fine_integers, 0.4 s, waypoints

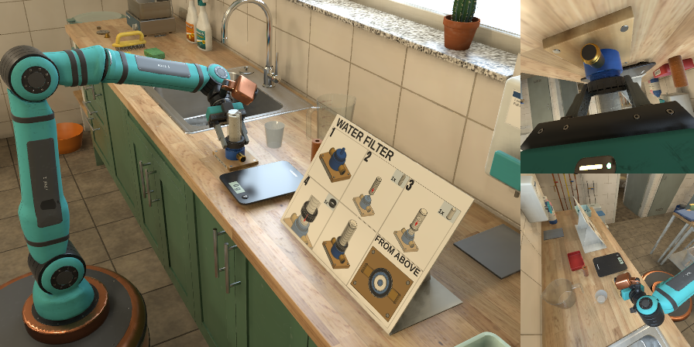R 607 -142 61, -13 -81 -57, 99 -16 0, 59. Base. Camera -83 -1381 771, 46 73 -50, 85 -53 0
60694,-14176,6122,17913,15284,-9373,5855,0,0,0

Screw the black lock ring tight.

60695,-14082,6146,17622,15525,-9240,7612,8,-12,0
